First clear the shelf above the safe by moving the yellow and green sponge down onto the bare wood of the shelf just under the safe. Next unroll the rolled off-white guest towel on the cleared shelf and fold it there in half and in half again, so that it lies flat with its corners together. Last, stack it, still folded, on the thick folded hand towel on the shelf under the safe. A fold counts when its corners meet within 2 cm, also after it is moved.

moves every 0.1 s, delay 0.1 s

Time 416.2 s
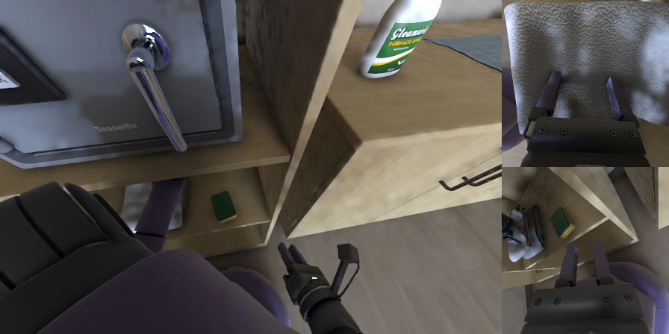C555 R518606266473554580586551495020e565576184 L421623304439579495491498600060e444589250 E535555

L499501497499500500493
L499501496
L500501496500500500496
L500501496
L499501496500500500493
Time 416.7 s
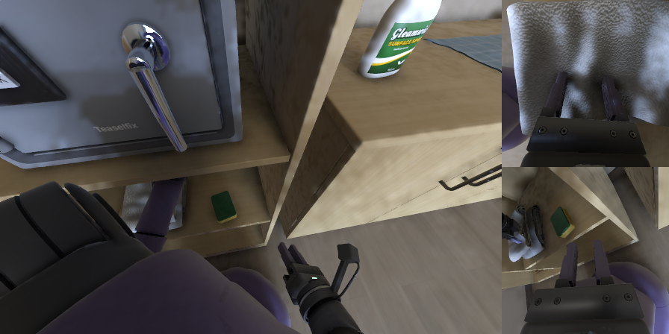C555 R518606266473554580586551495020e565576184 L421624303439579494491500600045e444589250 E535555

L499501495
L500501496500499500496
L500501496
L500501496
hold
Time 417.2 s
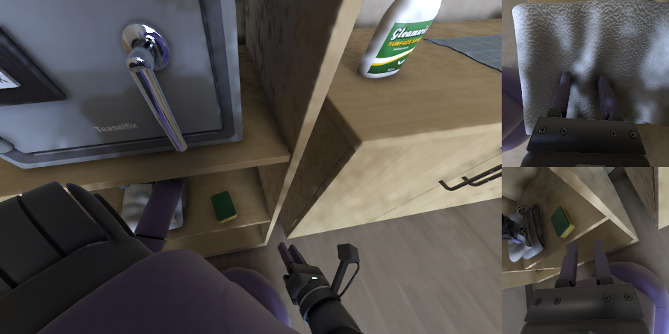C555 R518606266473554580586551495020e565576184 L421624301438579494490500600034e444589249 E535555

hold
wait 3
L500501496500500499495
L500501495500501499490
L499501495499501500490
L499501495499500500490
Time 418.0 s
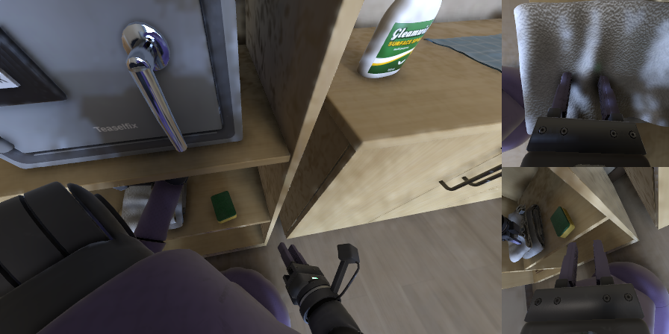C555 R518606266473554580586551495020e565576184 L421624300439579495491500600034e443589247 E535555

hold
L500501497500500500506
L500501497
L500501497500499499510
L500502496500499499506
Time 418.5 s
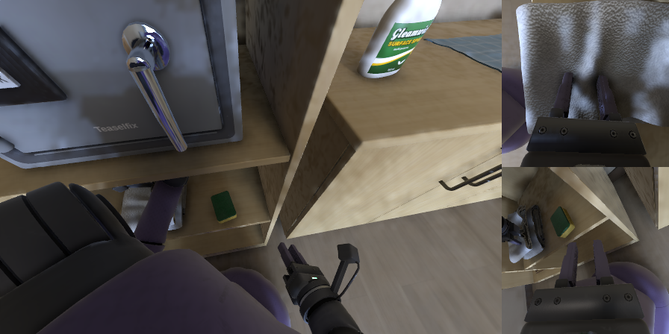C555 R518606266473554580586550495020e565576184 L421624299438579494491500600031e443589246 E535555

L500502496
L500501496500500500503
L500501496501500500509
L500501495
L499501495500500500508
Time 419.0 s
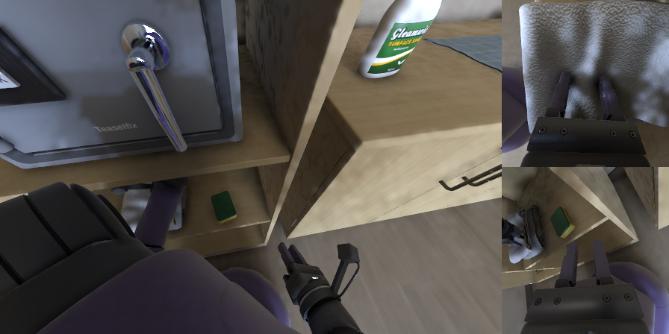C555 R518606266473554580586551495020e565576184 L422624298439579495491500600037e443589245 E535555

L499502496
L500502496500500500505
L500501495
L499501496500500499506
L499502496
